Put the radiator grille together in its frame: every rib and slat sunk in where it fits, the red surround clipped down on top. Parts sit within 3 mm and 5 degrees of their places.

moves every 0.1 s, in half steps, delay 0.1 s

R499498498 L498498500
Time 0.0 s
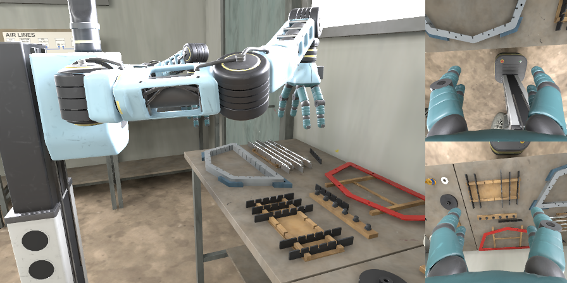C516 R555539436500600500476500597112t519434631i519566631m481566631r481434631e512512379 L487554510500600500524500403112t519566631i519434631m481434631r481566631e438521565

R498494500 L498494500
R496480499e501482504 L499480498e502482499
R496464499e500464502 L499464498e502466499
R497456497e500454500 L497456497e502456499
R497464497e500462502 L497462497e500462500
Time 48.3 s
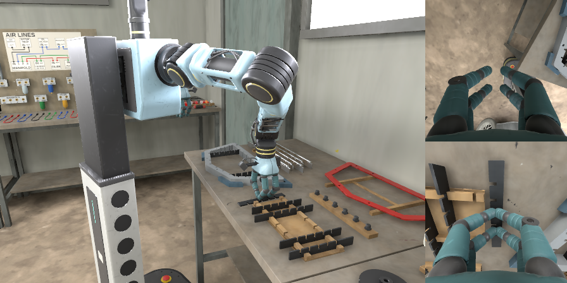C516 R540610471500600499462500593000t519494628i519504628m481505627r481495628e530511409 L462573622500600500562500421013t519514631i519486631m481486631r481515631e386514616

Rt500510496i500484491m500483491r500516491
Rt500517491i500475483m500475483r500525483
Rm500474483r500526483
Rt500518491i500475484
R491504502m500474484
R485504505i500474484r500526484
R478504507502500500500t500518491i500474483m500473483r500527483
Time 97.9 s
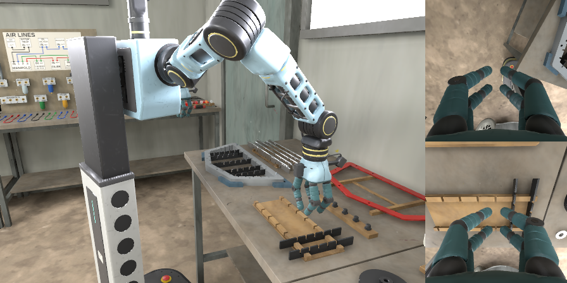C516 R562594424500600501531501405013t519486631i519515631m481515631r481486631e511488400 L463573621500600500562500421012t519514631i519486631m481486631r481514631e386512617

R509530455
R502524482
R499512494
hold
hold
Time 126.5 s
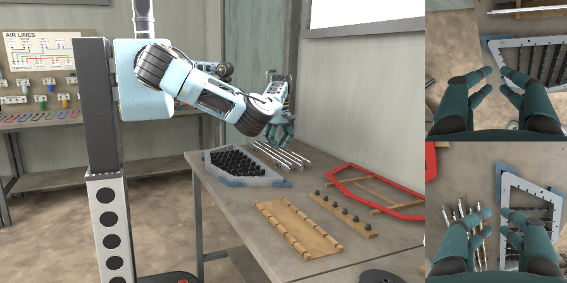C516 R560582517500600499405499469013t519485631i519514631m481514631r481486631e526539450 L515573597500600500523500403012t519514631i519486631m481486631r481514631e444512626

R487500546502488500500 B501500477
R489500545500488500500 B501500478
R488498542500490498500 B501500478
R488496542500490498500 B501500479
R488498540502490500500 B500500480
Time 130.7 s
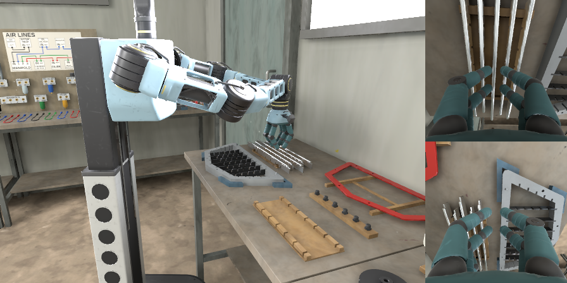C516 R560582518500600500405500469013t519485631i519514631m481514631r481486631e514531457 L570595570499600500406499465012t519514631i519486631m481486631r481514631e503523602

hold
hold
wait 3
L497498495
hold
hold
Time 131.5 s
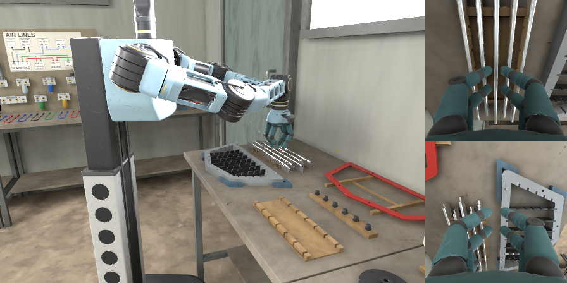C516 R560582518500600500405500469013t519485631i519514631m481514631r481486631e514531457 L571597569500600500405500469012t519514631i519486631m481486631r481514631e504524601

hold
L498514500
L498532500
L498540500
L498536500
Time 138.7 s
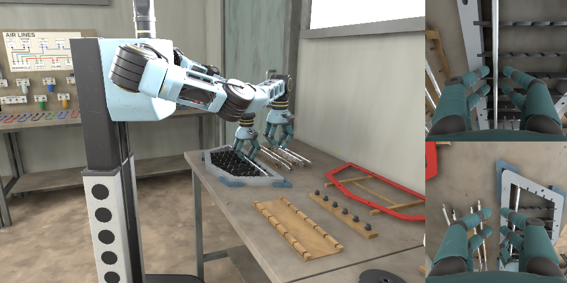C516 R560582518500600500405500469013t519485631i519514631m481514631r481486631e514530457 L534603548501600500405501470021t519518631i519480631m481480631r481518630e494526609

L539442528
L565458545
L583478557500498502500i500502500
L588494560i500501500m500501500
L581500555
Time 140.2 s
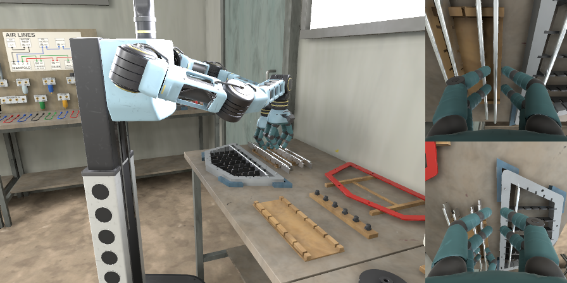C516 R560582518500600500405500469013t519485631i519514631m481514631r481486631e514531457 L558598565500600500405500469015t519516631i519485631m481485631r481515631e498522607

L498528500t500501501i500498501m500498501r500501501
L496526499500500498500t500501501i500498501m500498501r500503501
L496518499
hold
Lr500501500
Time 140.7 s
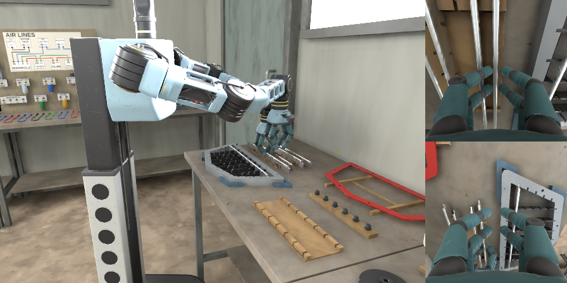C516 R560582518500600500405500469013t519485631i519514631m481514631r481486631e514531457 L558605565500600500405500469012t519515631i519486631m481486631r481514631e498525606

hold
hold
Lt500495500i500504500m500504500r500495500
hold
Lt500495500i500504500m500504500r500495500
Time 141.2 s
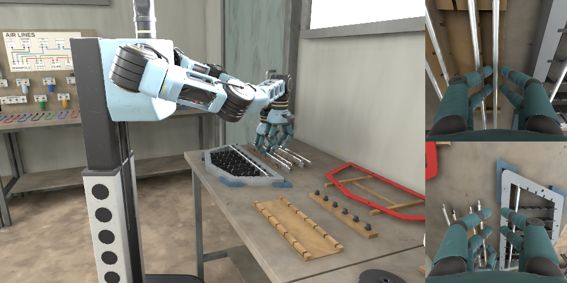C516 R560582518500600500405500469013t519485631i519514631m481514631r481486631e514531457 L558605565500600500405500469008t519512631i519488631m481488631r481512631e498525606

Lt500497500i500505500m500504500r500495500
Lt500495498i500507497m500507497r500493497
Lt500487493i500519490m500519490r500481490
Lt500480489i500529482m500529482r500471482
Lt500480488i500530480m500530480r500470480
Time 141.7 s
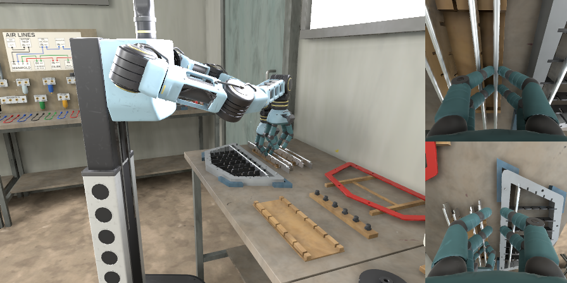C516 R560582518500600500405500469013t519485631i519514631m481514631r481486631e514531457 L558605565500600500405500469002t519509631i519490631m481490631r481509631e498525606

L499486498
L499464498t500481489r500471481
L493446494
L482436489
L461446474
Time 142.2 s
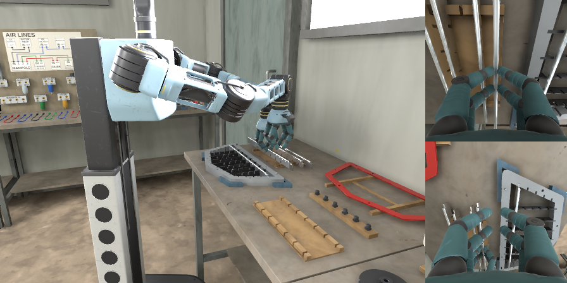C516 R560582518500600500405500469013t519485631i519514631m481514631r481486631e514531457 L558599565501600500405501470001t519508630i519491630m481491630r481508630e497523607

L434464457
L413484444
L400494437
L400500437
L405502440
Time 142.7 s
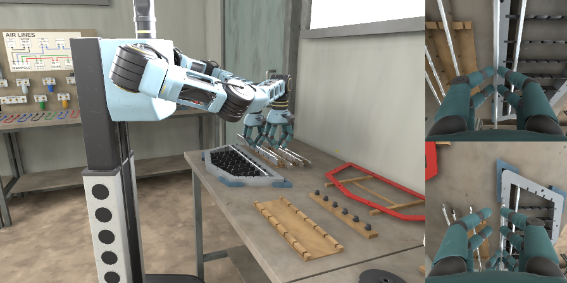C516 R560582518500600500405500469013t519485631i519514631m481514631r481486631e514531457 L541593554501600500405501469001t519508630i519491630m481491630r481508630e493521611

L423510451500502502500
L448520467
L472522481
hold
L495504497
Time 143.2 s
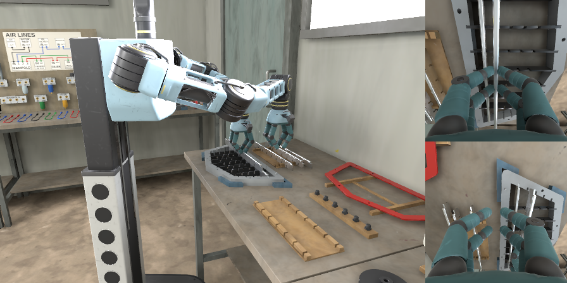C516 R560582518500600500405500469013t519485631i519514631m481514631r481486631e514531457 L529596546501600500405501470001t519508630i519491630m481491630r481508630e492523611

hold
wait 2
L498504500503498503500
L498510501505498505500
L498514500
L498514500
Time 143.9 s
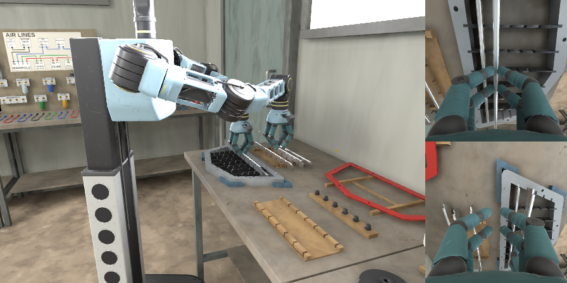C516 R560582518500600500405500469013t519485631i519514631m481514631r481486631e514531457 L528597546499600501405499470001t519508630i519491630m481491630r481508630e493524610

L499510496
L499506494t500482490i500530480
L499508496498500500500
L498512500496500499500
L498510500
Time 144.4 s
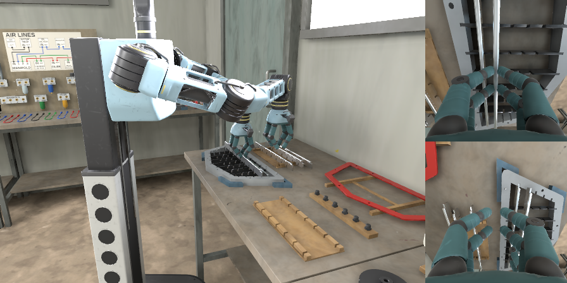C516 R560582518500600500405500469013t519485631i519514631m481514631r481486631e514531457 L529600546498600502405498470001t518508630i519491630m481491630r481508630e494525609

hold
hold
hold
L498506500
L498516500
L498520500
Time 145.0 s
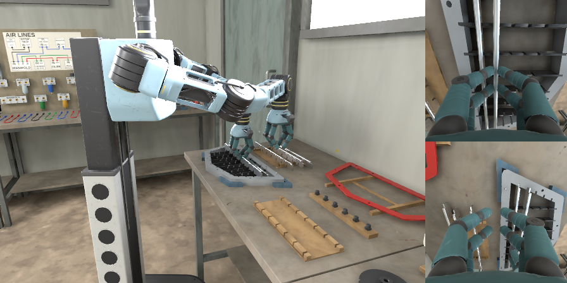C516 R560582518500600500405500469013t519485631i519514631m481514631r481486631e514531457 L529602546498600500405498469001t518508630i519491630m481491630r481508630e493526610

L496520499
hold
hold
L498502500
hold
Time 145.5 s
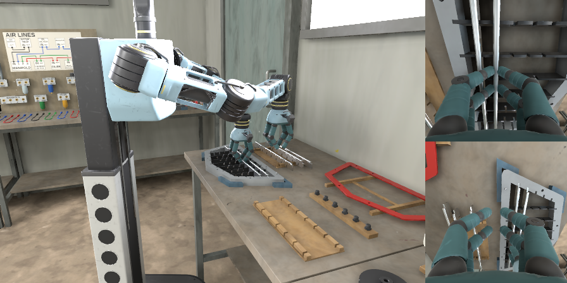C516 R560582518500600500405500469013t519485631i519514631m481514631r481486631e514531457 L528605546498600500405498470001t518508630i519491630m481491630r481509630e493527609

hold
Lt500491496i500516492m500516492r500484492
Lt500499500i500499500m500499500r500499500
Lt500502500i500498500m500498500r500502500
Lt500504500i500496500m500496500r500504500
Lt500507500i500493500m500493500r500508500
Lt500507500i500491501m500491501
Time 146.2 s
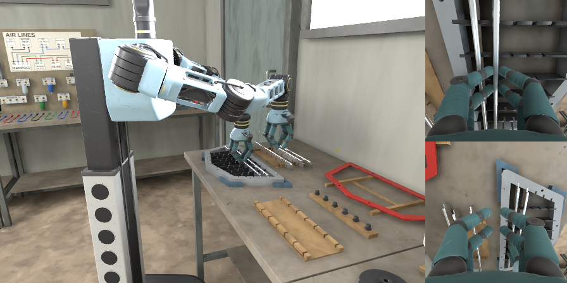C516 R560582518500600500405500469013t519485631i519514631m481514631r481486631e514531457 L528605546498600500405499470006t518511630i519489630m481489630r481511631e493527609

Li500490501m500490501
Lt500502501i500490502m500490502
L504498501i500490502m500489502
L504494501i500489503m500489503
L506482501i500489503m500489503
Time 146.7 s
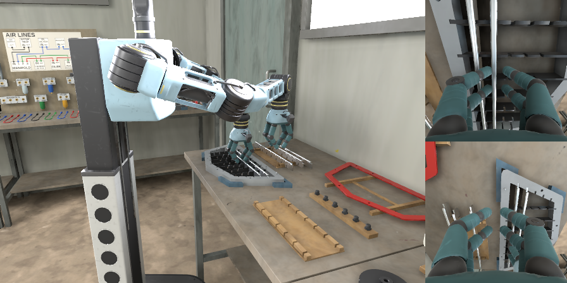C516 R560582518500600500405500469013t519485631i519514631m481514631r481486631e514530457 L528605546498600500405498470016t518518631i519486629m481486629r481518631e493527609

L504470501i500489503m500489503
L515456506i500490503m500489503
L532444512i500492502
L556448524500500500500i500501500m500501500
L580466536i500506499m500507499e515480495
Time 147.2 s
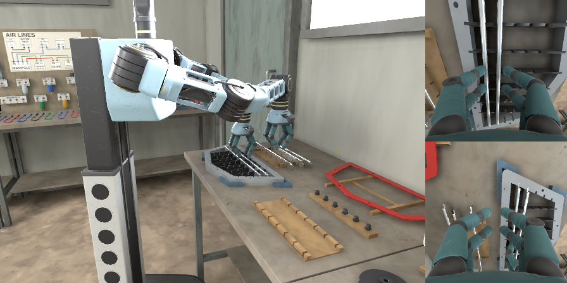C516 R560582518500600500405500469013t519485631i519514631m481514631r481486631e514531457 L531598547498600500405498470027t518518631i519475633m481474633r481518631e493524610

L596484546500500498500i500507499e521488489
L605494550i500505499m500505499e527490484
L607498550e533500475
L607498550
L607498550
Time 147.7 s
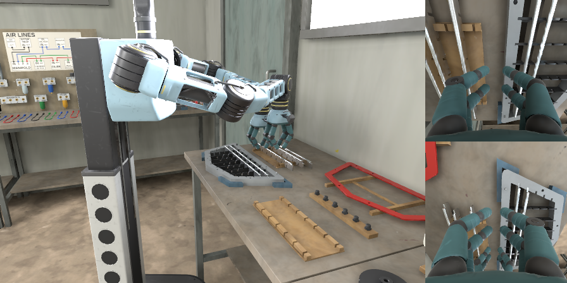C516 R560582518500600500405500469013t519485631i519514631m481514631r481486631e514531457 L552594558498600500405498470020t518518631i519481631m481481632r481518631e498521607

L607498552501500496500
L603498550
L596500546
L576506537
L552516525
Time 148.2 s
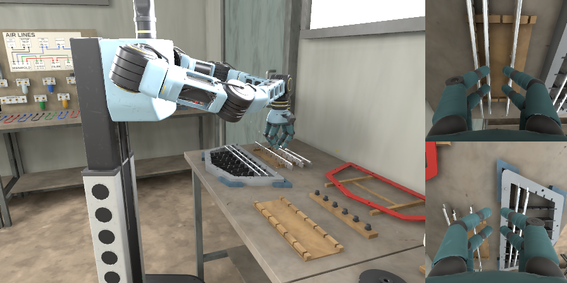C516 R560582518500600500405500469013t519485631i519514631m481514631r481486631e514531457 L577594570498600499405498469020t518518631i519482631m481481631r481518631e507523598

L528518513
L511512505
hold
hold
hold
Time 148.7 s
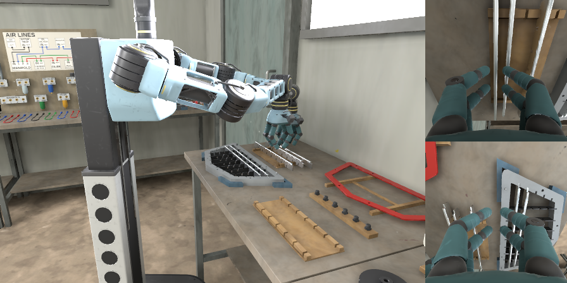C516 R560582518500600500405500469013t519485631i519514631m481514631r481486631e514531457 L584597573499600500405499470020t518518631i519482631m481481631r481518631e512524591

L498508500500498498500t500497499i500504499m500504499r500497499
L500518500t500492497i500512496m500512496r500489496
L500526500t500497499i500505499m500505499r500496499
L498526500t500493498i500511496m500511496r500489497
L498528500502500499500t500501501i500500501m500500501r500501501
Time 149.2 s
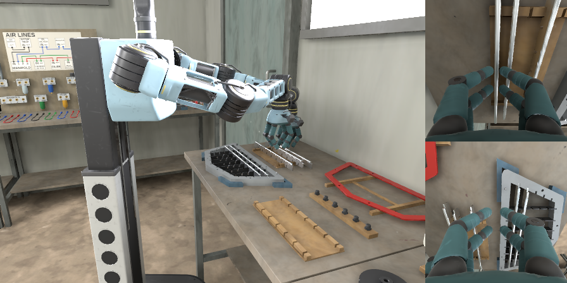C516 R560582518500600500405500469013t519485631i519514631m481514631r481486631e514531457 L585600574500600500405500469007t518513629i519489629m481489629r481512629e512525590

L496526499t500496499i500506498m500506498r500495498
L496516499t500504502i500493503m500494503r500506503
Lm500494503r500506503
Lt500504502i500492503m500492503r500507503
Li500496501m500496501
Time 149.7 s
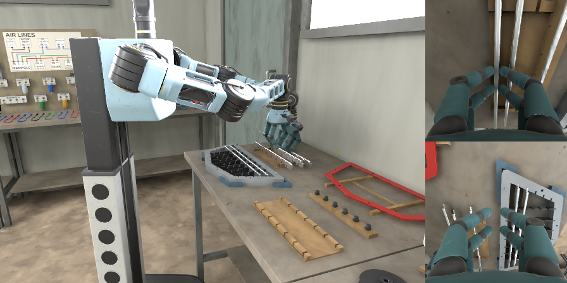C516 R560582518500600500405500469013t519485631i519514631m481514631r481486631e514531457 L584604574500600501405501469009t518513631i519488630m481488630r481512630e512527589

L499498498i500499500m500499500r500501500
hold
Lr500499500
Lt500494500i500505500m500506500r500495500
hold
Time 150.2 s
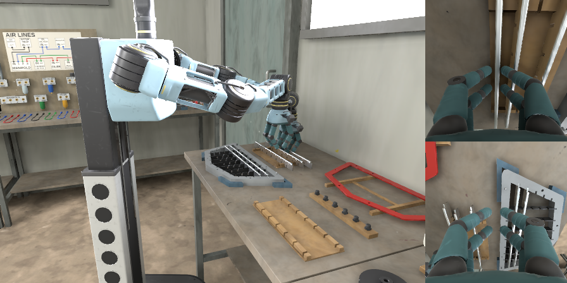C516 R560582518500600500405500469013t519485631i519514631m481514631r481486631e514531457 L585605574500600501405501469014t518515632i519485631m481485631r481515631e512527589

Lt500493500i500505500m500506500r500495500
Lt500499499i500505500r500495500
Lt500495498i500505498m500506498r500495498
Lt500487494i500517492m500518491r500484492
Lt500479489i500527483m500529482r500473483
Lt500477487i500531480m500533479r500469480
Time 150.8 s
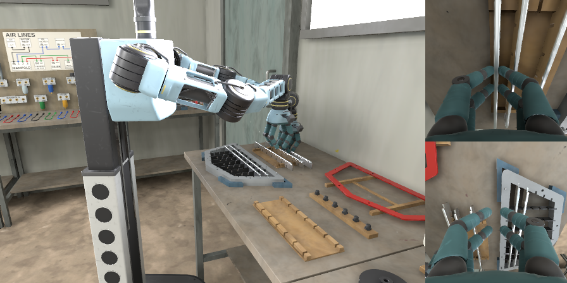C516 R560582518500600500405500469013t519485631i519514631m481514631r481486631e514531457 L585605574500600501405501469004t518510632i519490631m481490632r481510632e512527589

L496494499m500532479
L498478500
L497458497r500471481
L489442493
L474436488
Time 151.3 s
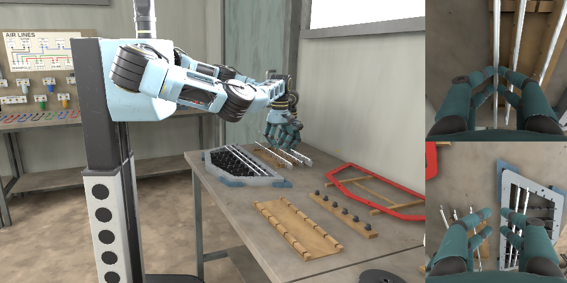C516 R560582518500600500405500469013t519485631i519514631m481514631r481486631e514531457 L585602574500600501405501469001t518509631i519491631m481491631r481509631e512526590

L446452475
L419470462
L399488451
L389496447
L387500446497502503500
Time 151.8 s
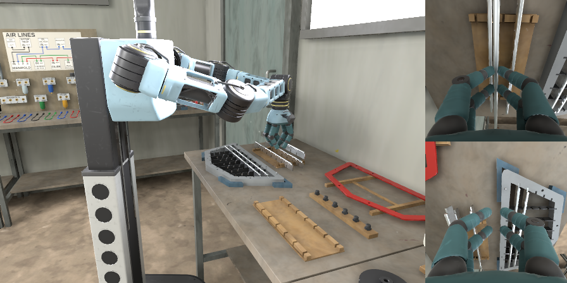C516 R560582518500600500405500469013t519485631i519514631m481514631r481486631e514531457 L575593569502600501405502469001t518509631i519491631m481491631r481509631e504522601

L386500446
L386500446
L386498446
L386500446
L387500446
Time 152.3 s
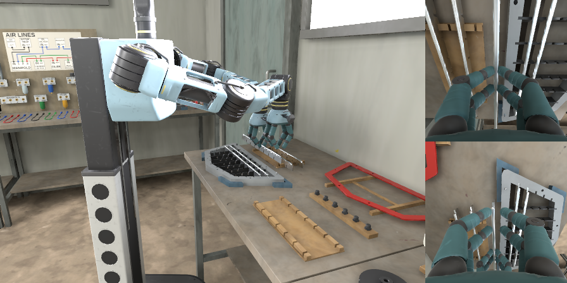C516 R560582518500600500405500469013t519485631i519514631m481514631r481486631e514531457 L547593556501600500405501470001t518509631i519491631m481491631r481509631e495521610

L395502450e488500507
L406504455
L430514467
L454522479
L478520489
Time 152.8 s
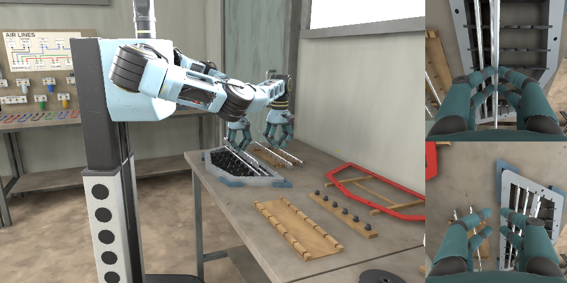C516 R560582518500600500405500469013t519485631i519514631m481514631r481486631e514531457 L525594545501600500405501470001t518509631i519491631m481491631r481509631e491522612

hold
hold
hold
L496504499505502497500
L496510501510502494500
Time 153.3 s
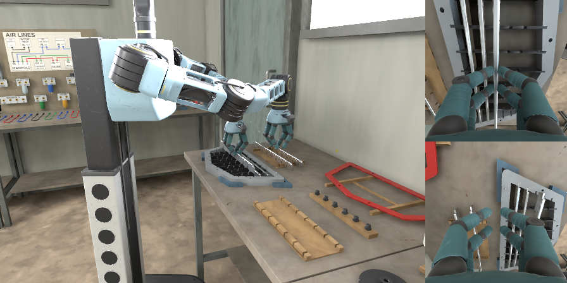C516 R560582518500600500405500469013t519485631i519514631m481514631r481486631e514531457 L523596544500600500405500470001t518509631i519491631m481491631r481509631e491523611

L496514499508500494500
L497512497505500495500t500479489i500531480
L499510496
L499506496500500498500
L499510496496500499500
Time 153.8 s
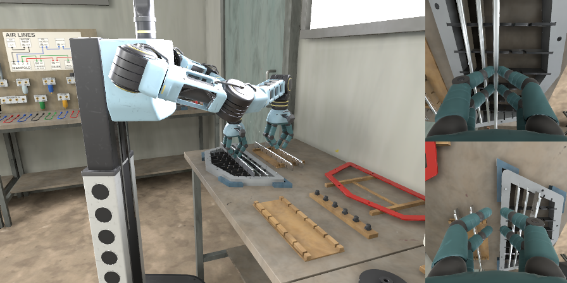C516 R560582518500600500405500469013t519485631i519514631m481514631r481486631e514531457 L523599544504600505405505470001t518509631i519491631m481491631r481509631e493525610

L499512498494500499500
L498510500
hold
hold
hold
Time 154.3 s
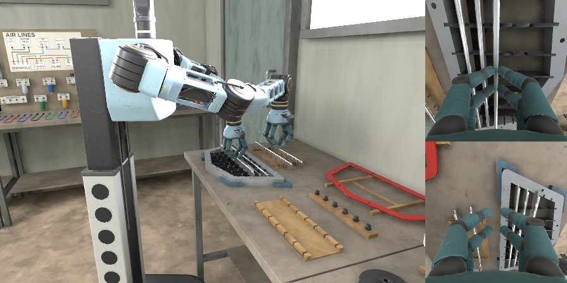C516 R560582518500600500405500469013t519485631i519514631m481514631r481486631e514531457 L523602544504600502405505470001t518509631i519491631m481491631r481509631e492525610

hold
L498506500
L498514500
L496520499
L497520497
hold
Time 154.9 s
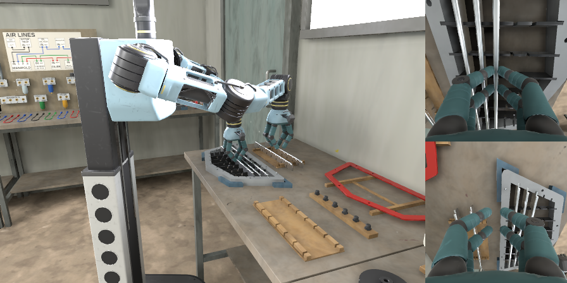C516 R560582518500600500405500469013t519485631i519514631m481514631r481486631e514531457 L523604544504600502405505470001t518509631i519491631m481491631r481509631e492526610

L498504500
L498502500
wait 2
Lt500489495i500517491m500518491r500484492
Lt500499500i500499500m500499500r500499500
Lt500502500i500498500m500498500r500502500
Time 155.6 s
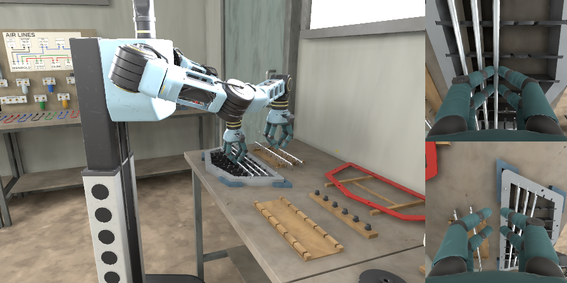C516 R560582518500600500405500469013t519485631i519514631m481514631r481486631e514531457 L523605544504600502405505470002t518509631i519491631m481491631r481509631e492527610

Lt500504500i500496500m500496500r500504500
Lt500508500i500493500m500492500r500508500
Lt500508500i500491500m500491500r500508500
Lt500505500i500490501m500490500r500505500
Lt500501500i500490501m500490501
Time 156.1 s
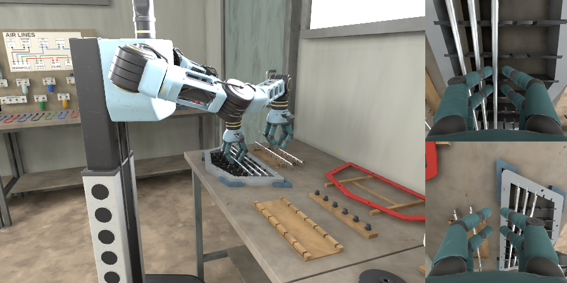C516 R560582518500600500405500469013t519485631i519514631m481514631r481486631e514531457 L522605544504600502405505470015t518518631i519487630m481487630r481517631e492527610

L502498500i500490502m500490502
L504494501i500490502m500490502
L504484501i500489502m500490502
L504472501i500489503m500490503
L513458505
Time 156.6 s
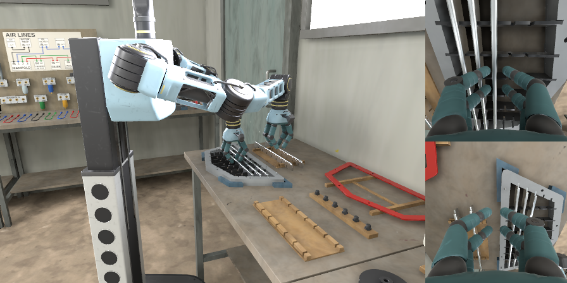C516 R560582518500600500405500469013t519485631i519514631m481514631r481486631e514530457 L522604544504600502405505470020t518518631i519482630m481482630r481518631e491527610

L526444512m500493502
L548446524500500502500i500501500m500501500
L574464536i500506499m500505499
L592482547499498504500i500507499m500506499
L600494553m500505499
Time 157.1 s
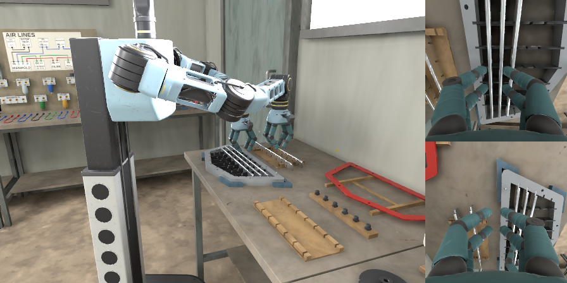C516 R560582518500600500405500469013t519485631i519514631m481514631r481486631e514531457 L533594550503600501405504470024t518518631i519478632m481478632r481518631e491522612

L602496553500498502500
L602498553500500502500
L597498550
L590500546500500500500
L571508538
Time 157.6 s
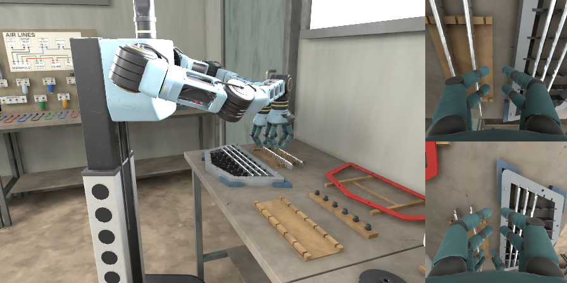C516 R560582518500600500405500469013t519485631i519514631m481514631r481486631e514531457 L554594561500600500405500469020t518518631i519481631m481482631r481518631e496522608

L549516526
L525518514500500498500
L509512504
hold
hold
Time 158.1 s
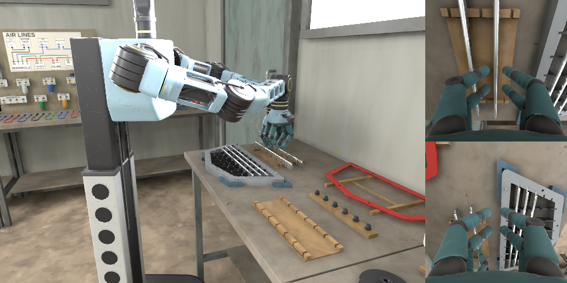C516 R560582518500600500405500469013t519485631i519514631m481514631r481486631e514531457 L565597567500600500405500469020t518518631i519481631m481482631r481518631e500523605

hold
L498508500t500498499i500504499m500503499r500497499
L498518500t500492497i500512496m500511496r500488496
L498526500t500497499i500504499m500503499r500496499
L498526500t500493498i500511496m500511496r500489496
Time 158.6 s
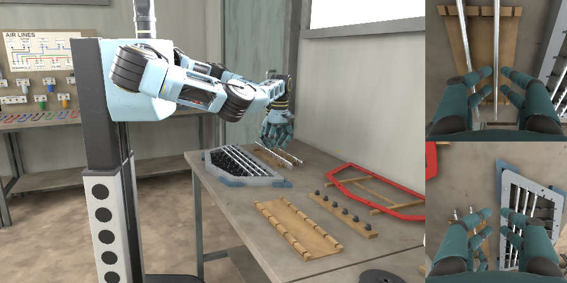C516 R560582518500600500405500469013t519485631i519514631m481514631r481486631e514531457 L565599567500600500405500469009t518513629i519488629m481487629r481513629e501524604

L498526500t500501501i500501501m500500501r500500501e508504492
L498526500t500495498i500509497m500508497r500492497
L498516500t500504502i500494503m500494503r500506503
Li500493503
Li500491503m500492503r500508503
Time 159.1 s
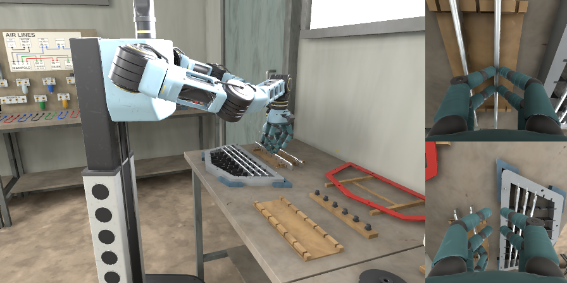C516 R560582518500600500405500469013t519485631i519514631m481514631r481486631e514531457 L565604567500600500405500469006t518512630i519490629m481490629r481510629e501525603

Lm500496502r500505502
L499500498i500499500m500499501r500501501
L497498497t500495500i500505500m500505500r500495500
hold
Lt500495500i500505500m500506500r500494500
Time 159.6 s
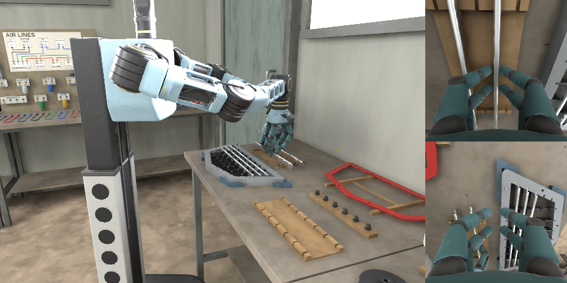C516 R560582518500600500405500469013t519485631i519514631m481514631r481486631e514531457 L565605567500600500405500469009t518512631i519487631m481487631r481513631e501525603

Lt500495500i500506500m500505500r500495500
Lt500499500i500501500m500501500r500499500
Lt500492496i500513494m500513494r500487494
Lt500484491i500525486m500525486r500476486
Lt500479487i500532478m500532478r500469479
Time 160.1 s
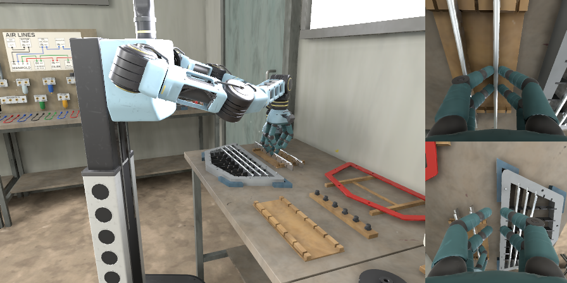C516 R560582518500600500405500469013t519485631i519514631m481514631r481486631e514531457 L565605567500600500405500469003t518509631i519490631m481490631r481509631e501525603

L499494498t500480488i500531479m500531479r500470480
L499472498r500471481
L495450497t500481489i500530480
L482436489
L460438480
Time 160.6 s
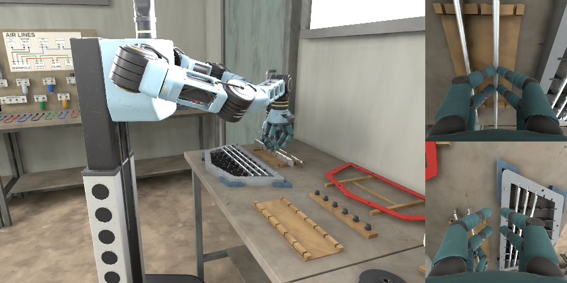C516 R560582518500600500405500469013t519485631i519514631m481514631r481486631e514531457 L565601567500600500405500469001t518508630i519491631m481491631r481508630e501524604

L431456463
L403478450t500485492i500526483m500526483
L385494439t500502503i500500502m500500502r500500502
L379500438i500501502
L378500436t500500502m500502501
